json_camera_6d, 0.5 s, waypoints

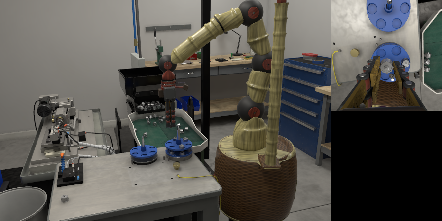R 20 53 1464, 4 95 32, -14 -31 94, 26. Base. Camera 690, -4 -95 -31
{"arm": {"position": [0.020, 0.053, 1.464], "rotation": [-0.990, 0.082, -0.118, -0.138, -0.310, 0.940], "gripper": 0.026}, "base": [0.000, 0.000, 0.000]}

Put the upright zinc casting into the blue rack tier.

{"arm": {"position": [0.026, 0.129, 1.467], "rotation": [-0.991, 0.081, -0.111, -0.130, -0.297, 0.946], "gripper": 0.000}, "base": [0.000, 0.000, 0.000]}
